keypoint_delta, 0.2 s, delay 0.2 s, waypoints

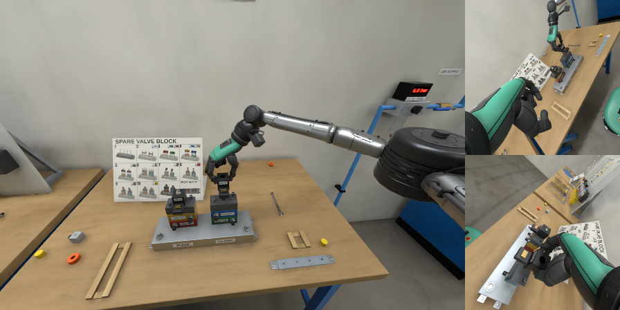R -28 344 418, 3 100 -3, -99 3 -11, 32, tips 16 25 124, 23 72 125, 6 72 125, -10 43 56, -22 42 51. L -354 154 116, 0 100 0, -40 0 -91, 12, tips 17 -28 106, 17 -67 108, 6 -44 74, -10 -40 66, -21 -39 59. Base. Camera 600, 0 52 85, 100 -1 0

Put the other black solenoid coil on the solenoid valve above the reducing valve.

R500502499485501499515500502t502526491i499487497m500488496r500500500l501499501 L500500499499500497502500505t500500500i500500500m500500501r500500500l500500500 B500500500
